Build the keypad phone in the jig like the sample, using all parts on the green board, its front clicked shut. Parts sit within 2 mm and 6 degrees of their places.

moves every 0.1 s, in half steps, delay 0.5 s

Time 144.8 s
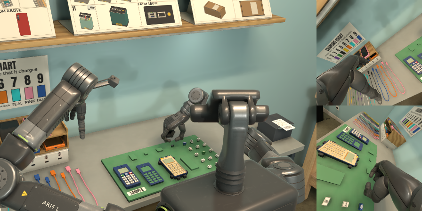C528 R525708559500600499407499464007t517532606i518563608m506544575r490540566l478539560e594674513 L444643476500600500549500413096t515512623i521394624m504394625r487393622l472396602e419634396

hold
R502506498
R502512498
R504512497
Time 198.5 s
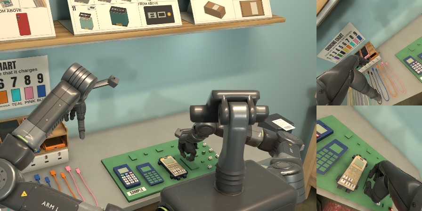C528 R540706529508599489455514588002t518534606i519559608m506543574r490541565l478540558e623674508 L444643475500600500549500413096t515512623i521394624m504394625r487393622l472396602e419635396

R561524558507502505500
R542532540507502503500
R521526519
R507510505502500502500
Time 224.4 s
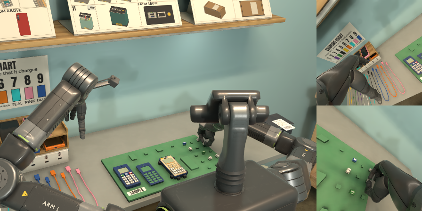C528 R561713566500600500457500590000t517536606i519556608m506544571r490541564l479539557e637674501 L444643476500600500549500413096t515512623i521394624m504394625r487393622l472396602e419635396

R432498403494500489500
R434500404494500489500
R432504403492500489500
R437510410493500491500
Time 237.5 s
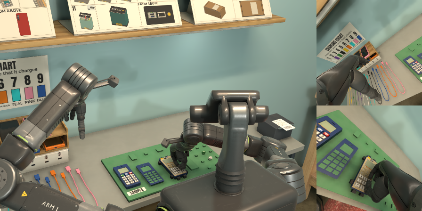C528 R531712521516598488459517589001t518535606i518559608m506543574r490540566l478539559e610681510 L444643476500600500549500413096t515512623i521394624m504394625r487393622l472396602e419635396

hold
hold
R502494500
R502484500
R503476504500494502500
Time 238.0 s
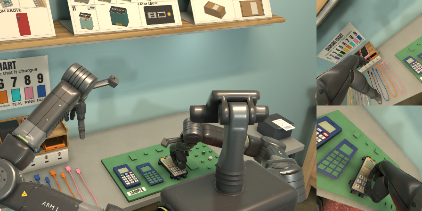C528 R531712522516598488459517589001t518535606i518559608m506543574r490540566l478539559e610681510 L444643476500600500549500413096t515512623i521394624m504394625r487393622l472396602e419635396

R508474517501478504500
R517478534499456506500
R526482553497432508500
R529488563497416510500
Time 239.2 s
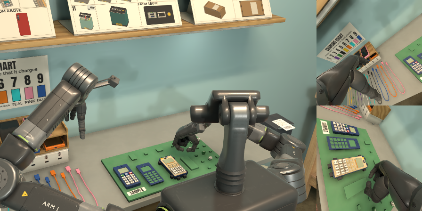C528 R538706541511599497405511528001t518535606i518559608m506543574r490540566l478539559e625676507 L444643476500600500549500413096t515512623i521394624m504394625r487393622l472396602e419635396

R508524515500476502500
hold
R502496498502500500500
hold
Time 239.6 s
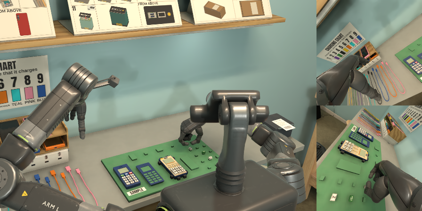C528 R544708555502600499405502470002t518535606i518559608m506543574r490540566l478539559e617676510 L444643476500600500549500413096t515512623i521394624m504394625r487393622l472396602e419635396

hold
hold
R501506496t500499501i500501500
R501512492
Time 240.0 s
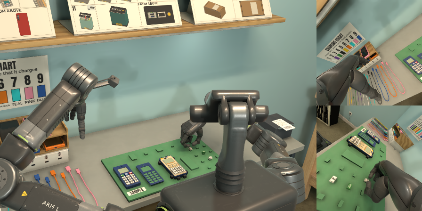C528 R545713558500600499410500456002t518535606i518559608m506543574r490540566l478539559e609676511 L444643476500600500549500413096t515512623i521394624m504394625r487393622l472396602e419635396

R501512492t500499500
R501508496
hold
hold
R500498498
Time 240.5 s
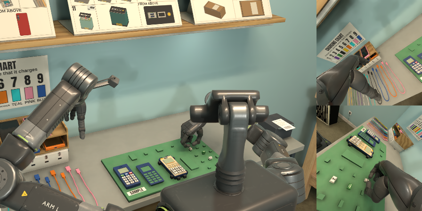C528 R545713558500600500410500456002t518534606i518559608m506543574r490540566l478539559e610676511 L444643476500600500549500413096t515512623i521394624m504394625r487393622l472396602e419635396

hold
hold
Rt500502500i500498500
Rt500503499i500497499m500500499r500500499l500500499
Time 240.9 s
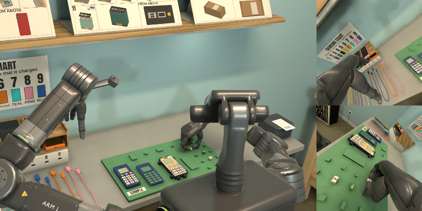C528 R545715557500600500410500456003t518534606i518560608m506543574r490540566l478539559e611677511 L444643476500600500549500413096t515512623i521394624m504394625r487393622l472396602e419635396

Rt500502500i500498500m500501500r501500500l501500500
Rt500499500
Rt500501499i500498499m500500499r500501498l501500499
Rt500502500i500498500m500500501r499500500l500500501
Rt500501500i500498499m500499500l500500499
Rt500500501i500500501m500500501r500500501l500500501
Ri500499499
Rt500501499i500498499m500500498r500501498l500500498
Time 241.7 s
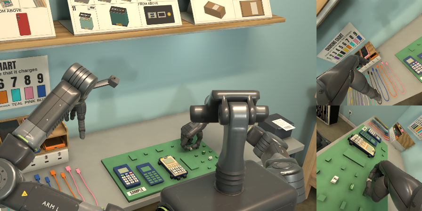C528 R545715557500600500410500456000t518536606i518558608m506544574r490540566l479539559e611677511 L444643476500600500549500413096t515512623i521394624m504394625r487393622l472396602e419635396

Rt500502499i500497499m500500497r500500497
Rm500500497r500500497
Rm500500497r500500497l501500498
Rm500500497l501501498
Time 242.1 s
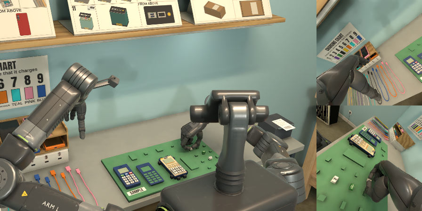C528 R545715557500600500410500456000t518536606i518557608m507543574r490540566l479539559e611677511 L444643476500600500549500413096t515512623i521394624m504394625r487393622l472396602e419635396

R500494498m500500497r500501498
R500486498r500501498l500501498
R495472491502510498500
R488458475501526496500
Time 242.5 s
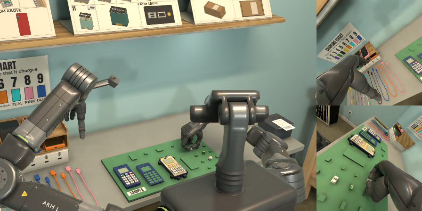C528 R545715557500600500410500456000t517536606i519556608m507543571r490540563l479539557e611677511 L444643476500600500549500413096t515512623i521394624m504394625r487393622l472396602e419635396

R478456457503548493500e551492489
R467466440503568492500e560492483
R460482429503580490500
R455492426503586490500
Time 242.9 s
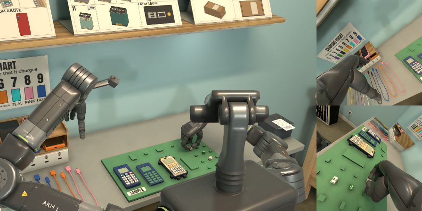C528 R545714557500600500410500457000t517536606i519556608m507543568r490541560l479540555e611677511 L444643476500600500549500413096t515512623i521394624m504394625r487393622l472396602e419635396

R453496426503588490500
R455496428503586490500
R455500426503588490500
R455504426503588490500
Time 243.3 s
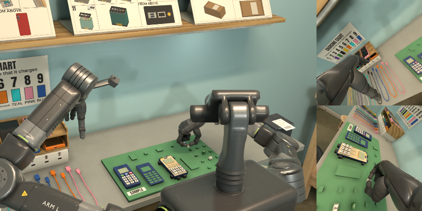C528 R540707548506600501401506492000t517536606i519556608m507543568r490541560l479541554e619675509 L444643475500600500549500413096t515512623i521394624m504394625r487393622l472396602e419635396

R458510429505584489500
R466518446503566492500
R479524463501546494500
R492516483499524496500
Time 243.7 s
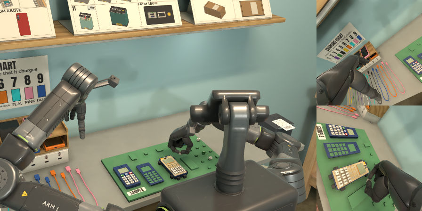C528 R531706534514599497414513550000t517536606i519556608m507543568r490541560l479541554e621675508 L444643476500600500549500413096t515512623i521394624m504394625r487393622l472396602e419635396

hold
R502498500
hold
hold
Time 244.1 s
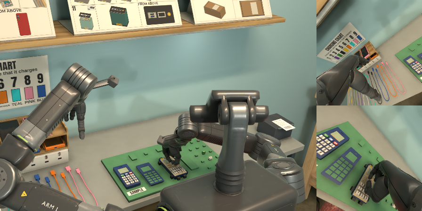C528 R523709521516598491451516586000t517536606i519556608m507543568r490541560l479541554e605678511 L444644475500600500549500413096t515512623i521394624m504394625r487393622l472396602e419635396

hold
hold
hold
R504500499
hold
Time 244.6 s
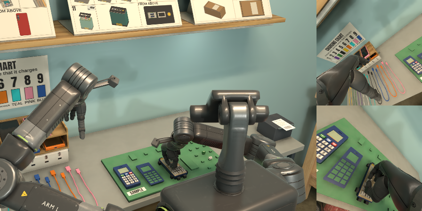C528 R523711520517598490457517589000t517536606i519556608m507543568r490541560l479541554e601680511 L444643475500600500549500413096t515512623i521394624m504394625r487393622l472396602e419635396

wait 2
R502500498495502507500
R502504498490502514500
R502504500490502512500
R502504500
R500502498
R497500496
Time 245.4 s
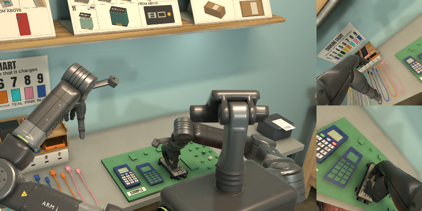C528 R523711520517598490457517589000t517536606i519556608m507543568r490541560l479541554e602680511 L444643475500600500549500413096t515512623i521394624m504394625r487393622l472396602e419635396

R498498498500500502500t500503499
hold
R502498500498500502500
Rt500499501i500502501m499500506r500499506l500498506
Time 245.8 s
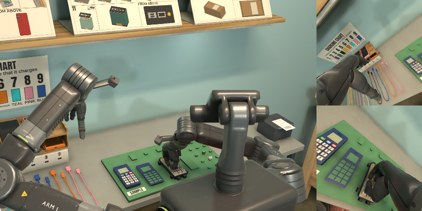C528 R523712520511598484457519588000t517536606i519556608m507543568r490541560l479541554e605681510 L444643476500600500549500413096t515512623i521394624m504394625r487393622l472396602e419635396

hold
Rm500500506
Rr500500502
hold
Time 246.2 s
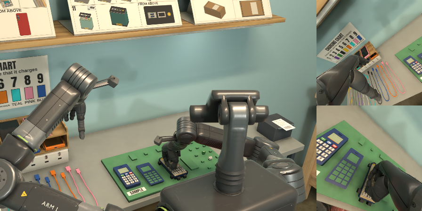C528 R522712520510598484457519588000t517538605i519554607m507543567r490541560l479541554e605682510 L444643475500600500549500413096t515512623i521394624m504394625r487393622l472396602e419635396

hold
hold
Rt500497500i499503499
hold
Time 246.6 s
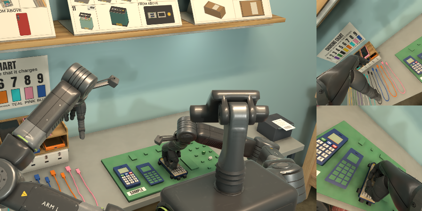C528 R522712520510598483457519588000t517538606i519556608m506543573r490540565l478538560e605682510 L444643475500600500549500413096t515512623i521394624m504394625r487393622l472396602e419635396

Rt500498500i499502500
hold
R500496500
hold
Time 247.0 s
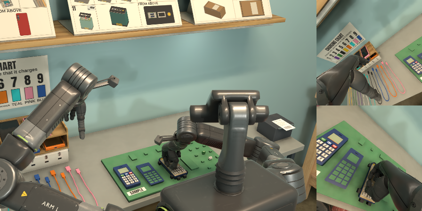C528 R522712520510598483457519588000t517537606i519556608m507543574r490540566l478539560e605682510 L444643475500600500549500413096t515512623i521394624m504394625r487393622l472396602e419635396

R498496502
hold
R500494502
R502486500
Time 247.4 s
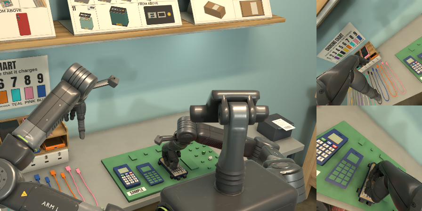C528 R522712520510598483457519588001t517535606i518559608m507543574r490540566l478539560e605682510 L444643475500600500549500413096t515512623i521394624m504394625r487393622l472396602e419635396

R506478501
R519474507502500502500
R539476519505500503500
R563480529507500503500
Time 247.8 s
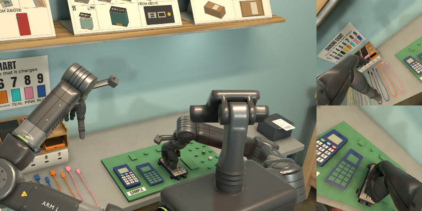C528 R522712520510598483457519588001t517535606i518559608m507543574r490540566l478539560e604682510 L444643475500600500549500413096t515512623i521394624m504394625r487393622l472396602e419635396

R582488537509500505500
R591492544511500505500
R589496544509500507500
R587498542509500505500
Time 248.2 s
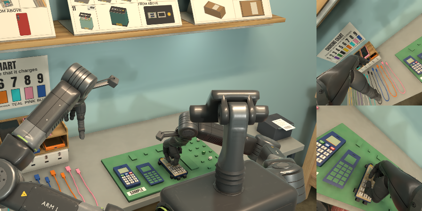C528 R524708521509598484457518588001t517535606i518559608m507543574r490540566l478539560e605680511 L444644475500600500549500413096t515512623i521394624m504394625r487393622l472396602e419635396

R589500542509502505500
R587504542511502507500e590466451
R585512541509500507500
R567526531507500505500
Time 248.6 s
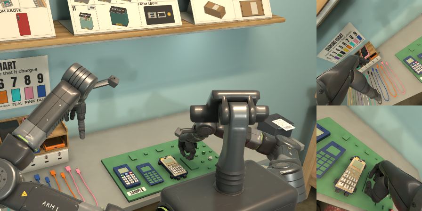C528 R540706530506599491456511589001t517535606i518559608m507543574r490540566l478539560e622678507 L444643475500600500549500413096t515512623i521394624m504394625r487393622l472396602e419635396

R545534520504500501500
R520524509504500501500
R506508501
hold
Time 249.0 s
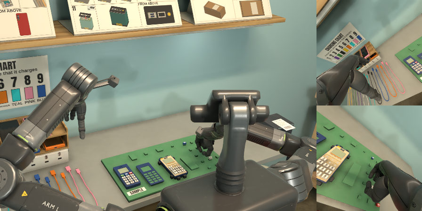C528 R557707539502600497457503590001t517535606i518559608m507543574r490540566l478539560e641673499 L444643476500600500549500413096t515512623i521394624m504394625r487393622l472396602e419635396

hold
hold
hold
hold
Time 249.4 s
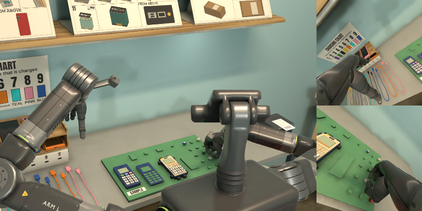C528 R565712543500600500456500590001t517535606i518559608m507543574r490540566l478539560e650669492 L444643476500600500549500413096t515512623i521394624m504394625r487393622l472396602e419635396

R498496498
hold
R498496498
hold
R500498498
hold
R500500498t500498500i500502499
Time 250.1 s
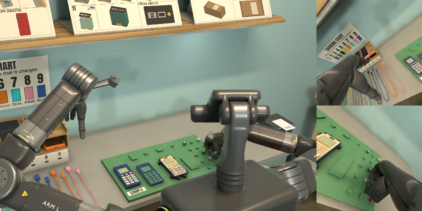C528 R565712543500600500456500590001t517535606i518559608m507543574r490540566l478539560e650669492 L444643476500600500549500413096t515512623i521394624m504394625r487393622l472396602e419635396

R498506498
R495512497i500501500
R497512496
R500508498
hold
R500500498
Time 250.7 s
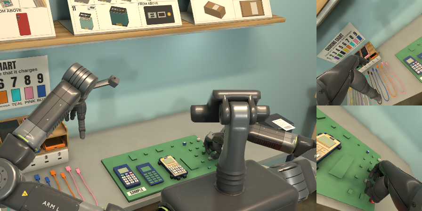C528 R565713543500600500456500590002t517534606i518560608m507543574r490540566l478539560e650669492 L444643476500600500549500413096t515512623i521394624m504394625r487393622l472396602e419635396

R500498498500500498500
hold
hold
Ri500499500
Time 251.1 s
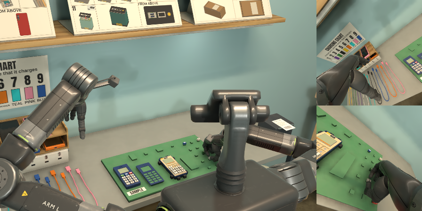C528 R565715543500600500456500590003t517533606i518560608m507543574r490540566l478539560e650670492 L444643476500600500549500413096t515512623i521394624m504394625r487393622l472396602e419635396

Rt500501500
Rt500503499i500497499m500500498r500500498l501501498
Rt500502500i500497500m499500500r499500500l501500500
Ri500499500r499500500
